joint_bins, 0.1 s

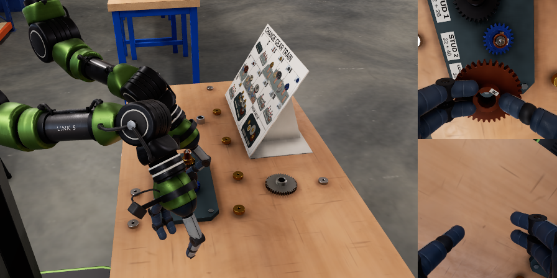R joints 19 -4 105 -23 -68 -143, 456 -395 130, 0 0 -100, -59 80 0, 52, tips 0 -35 145, 12 34 147, -12 34 147. L joints -48 16 74 -25 -59 -137, 471 -157 98, -1 0 -100, 98 -22 -1, 21, tips 0 20 129, 12 -18 131, -12 -18 131. Torso joints 845. Base. Camera 469 -949 698, 7 84 -53, 99 -10 -2

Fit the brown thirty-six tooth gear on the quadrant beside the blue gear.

128 128 128 128 128 128 107 128 128 128 128 128 128 128 128 128 128 128 126 127 130 129 11 128 128 128 128 128 128 128 128 128 128 128 128 128
